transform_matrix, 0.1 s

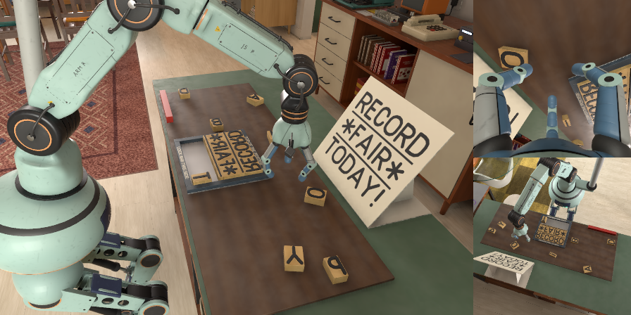R 511 -169 883, -1 0 -100, -55 83 1, 71, tips 0 -44 146, 38 22 147, -38 22 146. Base. Camera 192 -799 1435, 23 77 -60, 96 -28 0
matrix: -0.834 -0.552 -0.012 0.511 -0.552 0.834 0.004 -0.169 0.007 0.010 -1.000 0.883; gripper: 0.071; thumb: 0.000 -0.044 0.146; index: 0.038 0.022 0.147; middle: -0.038 0.022 0.146
base: 0.000 0.000 0.000

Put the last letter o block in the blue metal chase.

matrix: -0.895 -0.446 0.005 0.562 -0.446 0.895 0.000 -0.195 -0.005 -0.003 -1.000 0.872; gripper: 0.072; index: 0.038 0.023 0.147
